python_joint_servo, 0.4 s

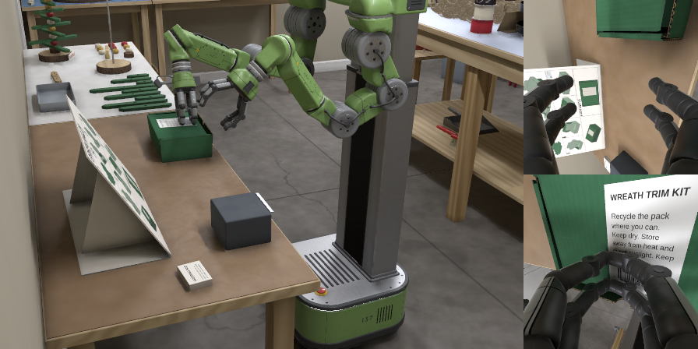R joints -9 11 86 19 77 -136 166, 572 -9 924, 5 44 -90, -9 -89 -44, 0, tips 19 -7 146, 18 2 145, -18 3 146, -18 -6 147. L joints -4 -30 82 93 41 -119 39, 544 164 1003, 75 -7 -66, -65 7 -75, 84, tips 18 50 147, 18 -50 147, -18 -50 147, -18 50 147. Torso joints 572. Base. Camera 1068 1708 1574, -36 -83 -42, -92 40 1
right.servo_j([-0.164, 0.194, 1.495, 0.336, 1.340, -2.365, 2.892])
right.gripper.move(0.000)
right.move_thumb(0.019, -0.007, 0.146)
right.move_index(0.018, 0.002, 0.145)
right.move_middle(-0.018, 0.003, 0.146)
right.move_ring(-0.018, -0.006, 0.147)
left.servo_j([-0.064, -0.518, 1.432, 1.624, 0.722, -2.077, 0.678])
left.gripper.move(0.084)
left.move_thumb(0.018, 0.050, 0.147)
left.move_index(0.018, -0.050, 0.147)
left.move_middle(-0.018, -0.050, 0.147)
left.move_ring(-0.018, 0.050, 0.147)
torso.move(0.572)
base.move(0.000, 0.000, 0.000)

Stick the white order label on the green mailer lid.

right.servo_j([-0.161, 0.273, 1.485, 0.273, 1.360, -2.392, 2.914])
right.move_thumb(0.019, 0.023, 0.126)
right.move_index(0.018, -0.037, 0.113)
right.move_middle(-0.018, -0.037, 0.113)
right.move_ring(-0.018, 0.037, 0.112)
left.servo_j([-0.064, -0.519, 1.434, 1.624, 0.722, -2.079, 0.679])
left.move_middle(-0.018, -0.051, 0.147)
